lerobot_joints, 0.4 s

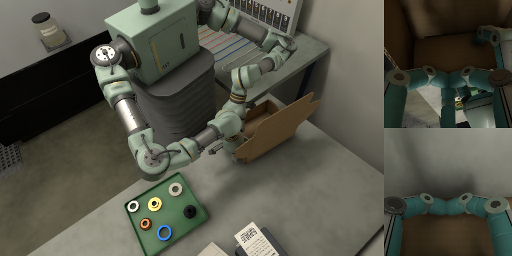R joints 72 22 -97 107 -138 87 108, 428 -13 20, 5 16 -99, -70 71 8, 5, tips 0 -8 132, 5 1 132, -16 9 132. L joints 61 31 -79 128 -146 92 79, 371 6 83, 9 -42 -90, 97 23 -1, 0, tips 0 6 132, 5 -3 132, -5 -3 132. Torso joints 366. Base. Camera 719 -405 869, -49 34 -80, 68 72 -12
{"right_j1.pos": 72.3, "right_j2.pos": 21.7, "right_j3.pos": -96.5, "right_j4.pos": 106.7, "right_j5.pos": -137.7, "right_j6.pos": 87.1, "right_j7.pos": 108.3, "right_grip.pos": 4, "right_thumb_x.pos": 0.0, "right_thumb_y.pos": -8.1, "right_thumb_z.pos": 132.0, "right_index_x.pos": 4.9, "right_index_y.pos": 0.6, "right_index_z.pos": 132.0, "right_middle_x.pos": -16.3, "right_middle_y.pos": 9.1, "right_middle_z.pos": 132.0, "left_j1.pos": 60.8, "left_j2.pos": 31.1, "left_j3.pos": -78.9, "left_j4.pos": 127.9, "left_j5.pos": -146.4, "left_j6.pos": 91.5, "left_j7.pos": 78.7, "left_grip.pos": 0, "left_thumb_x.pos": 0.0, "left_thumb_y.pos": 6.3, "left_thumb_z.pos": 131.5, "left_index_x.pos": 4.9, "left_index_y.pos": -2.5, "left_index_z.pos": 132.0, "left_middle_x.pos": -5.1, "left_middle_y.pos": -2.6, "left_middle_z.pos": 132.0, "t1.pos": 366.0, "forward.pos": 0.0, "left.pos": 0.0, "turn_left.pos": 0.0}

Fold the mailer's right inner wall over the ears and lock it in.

{"right_j1.pos": 72.3, "right_j2.pos": 21.8, "right_j3.pos": -96.3, "right_j4.pos": 106.6, "right_j5.pos": -137.5, "right_j6.pos": 87.0, "right_j7.pos": 108.1, "right_grip.pos": 0, "right_thumb_x.pos": 0.0, "right_thumb_y.pos": 6.8, "right_thumb_z.pos": 120.7, "right_index_x.pos": -17.3, "right_index_y.pos": -9.3, "right_index_z.pos": 112.7, "right_middle_x.pos": -1.6, "right_middle_y.pos": 0.4, "right_middle_z.pos": 118.6, "left_j1.pos": 59.4, "left_j2.pos": 31.2, "left_j3.pos": -79.7, "left_j4.pos": 126.6, "left_j5.pos": -147.3, "left_j6.pos": 90.5, "left_j7.pos": 78.2, "left_grip.pos": 17, "left_thumb_x.pos": 0.0, "left_thumb_y.pos": -12.7, "left_thumb_z.pos": 114.7, "left_index_x.pos": -20.1, "left_index_y.pos": 11.5, "left_index_z.pos": 104.0, "left_middle_x.pos": 21.0, "left_middle_y.pos": 12.3, "left_middle_z.pos": 102.6, "t1.pos": 365.3, "forward.pos": 0.1, "left.pos": 0.0, "turn_left.pos": 0.0}
